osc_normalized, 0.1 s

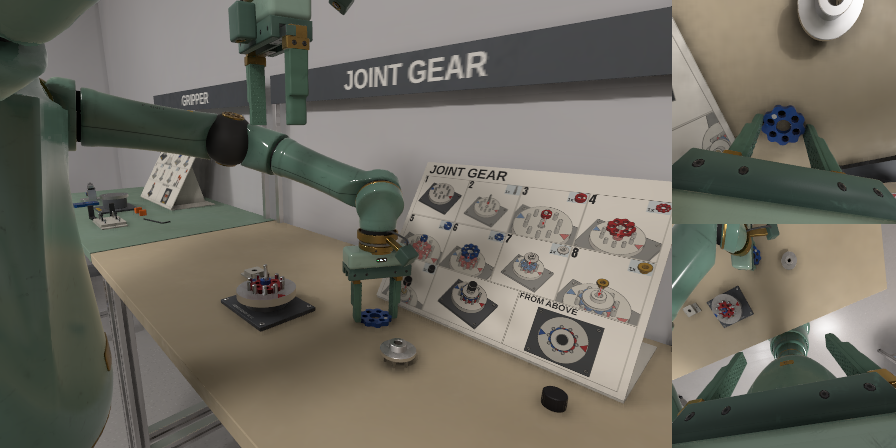R 358 -36 351, 0 0 -100, 0 -100 0, 110. L 561 29 16, 0 0 -100, -96 29 0, 57. Base. Camera 180 -487 338, 49 84 -24, 86 -50 0

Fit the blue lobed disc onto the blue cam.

[0.000, 0.000, 0.000, 0.000, 0.000, 0.000, -1.00, -0.010, 0.005, 0.058, 0.000, 0.005, 0.040, 0.15, 0.000, 0.000, 0.000]
